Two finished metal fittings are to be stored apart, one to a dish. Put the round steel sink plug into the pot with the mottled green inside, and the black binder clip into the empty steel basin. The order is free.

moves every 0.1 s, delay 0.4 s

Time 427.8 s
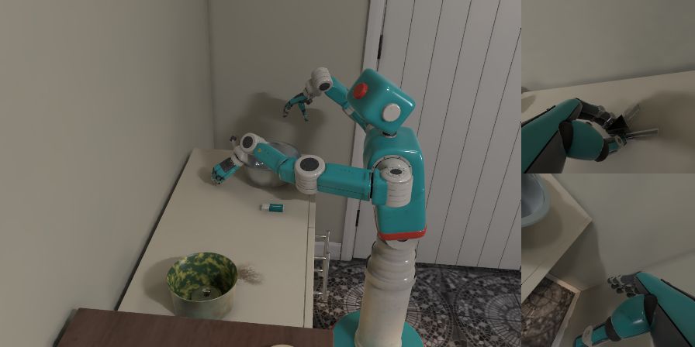C531 R529679633500600500410500543063t510492581i514569582m503570583r492570580l481569568e584676646 L469701569471588537579500561008t510481582i516463583m504465583r493474543l486474539e535675533

hold
Lr500500498
L503497497
L503494497t503485494i498506498m498507496r500500498l500500499e500493501
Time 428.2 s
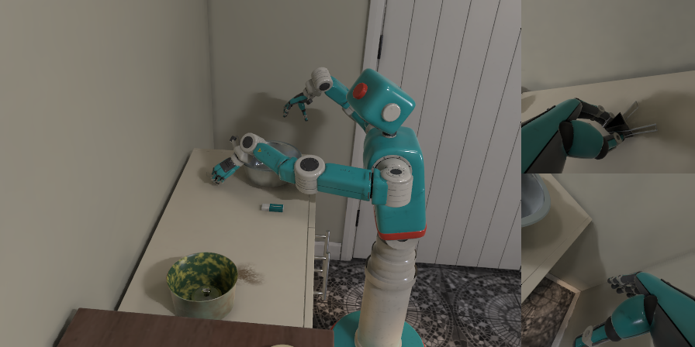C531 R529679633500600500410500543063t510492581i514569582m503570583r492570580l481569568e584676646 L469701569471588537579500561004t510477582i515463583m505464583r493474542l486474537e535675533

L504488497501501500500
L505482496
L506479496500502500500t502486495i498509497m500506497r500499499l500499499e500487496
L507477497500503500500e500483496
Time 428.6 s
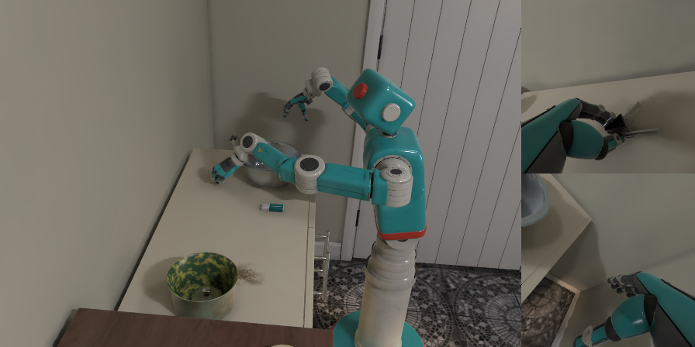C531 R529679633500600500410500543063t510492581i514569582m503570583r492570580l481569568e584676646 L469701569471588537579500561004t509478582i516464582m505464583r493474540l486474535e535675533

L508476497500503500500e501488496
L510476498500503501500e499490495
L512477500500504501500
L513478501499504501500
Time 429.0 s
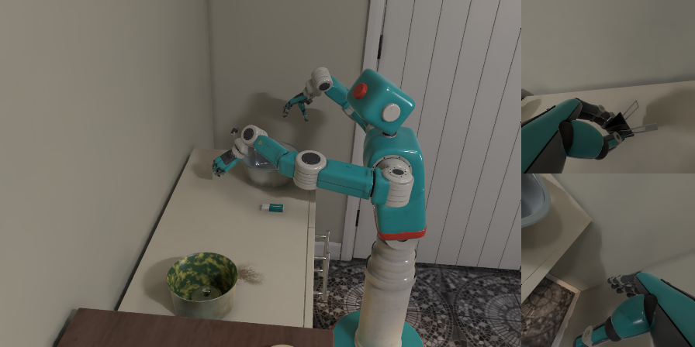C531 R529679633500600500410500543063t510492581i514569582m503570583r492570580l481569568e584676646 L470693569472588538580500559004t510477582i516463583m504465582r493473538l486473534e535670531

L515480502499505501500
L518484504499506502500
L521489505500506502500
L523494506500506501500
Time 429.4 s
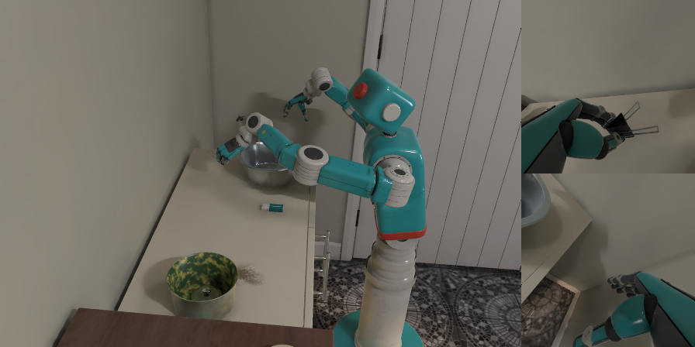C531 R529679633500600500410500543063t510492581i514569582m503570583r492570580l481569568e584676646 L473683569473588539584501555004t510478582i516463583m504465582r493473538l486473534e535664527

L524497507500507501500
L524498508499507501500
L524499509499506500500
L524499509500506500500
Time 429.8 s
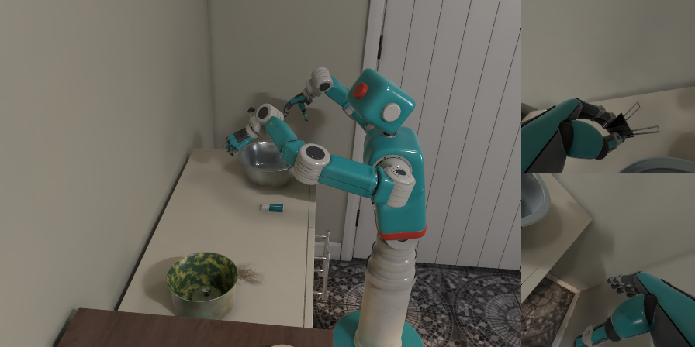C531 R529679633500600500410500543063t510492581i514569582m503570583r492570580l481569568e584676646 L481677572474588540588504548004t510478582i516464583m504465582r493473538l486473534e535661523

L524501508501506500500
L523503508501505499500
L521508507500504499500e500501501
L519513506499504498500
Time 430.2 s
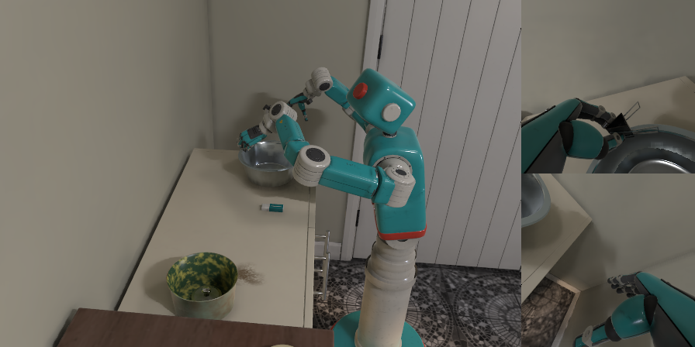C531 R529679633500600500410500543063t510492581i514569582m503570583r492570580l481569568e584676646 L491677576478588541592505539004t510478582i516464583m504465582r493473538l486473534e535661521

L516517505500504498500
L514520504500503498500m499505498r500499499
L511522503500502498500
L508523502
